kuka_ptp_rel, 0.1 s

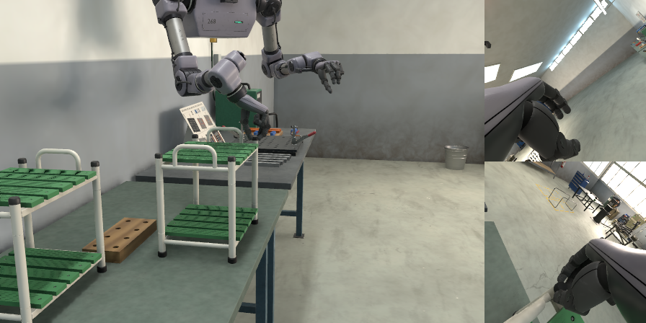R joints 20 -1 89 36 -96 -67, 516 -156 295, 1 2 -100, 25 97 3, 12, tips 16 32 124, 22 61 126, 5 58 126, -12 43 56, -28 40 51. L joints -36 26 137 9 -22 8, 394 280 431, 63 -11 -77, -74 24 -63, 43, tips 15 -18 124, 23 -76 126, 5 -75 126, -11 -40 66, -27 -38 60. Torso joints 757. Base. Camera 1829 -1043 556, -82 53 -21, 54 84 0

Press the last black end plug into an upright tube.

R: PTP_REL {A1 0.06, A2 0.03, A3 -0.07, A4 0.03, A5 0.01, A6 -0.01}
R: GRIP(13.8)
R: SET_index({index_x 0.0, index_y 1.5, index_z 0.2})
R: SET_middle({middle_x 0.0, middle_y 1.3, middle_z 0.2})
L: PTP_REL {A1 0.01, A2 0.03, A3 0.00, A4 -0.03, A5 0.00, A6 0.05}
L: GRIP(42.6)
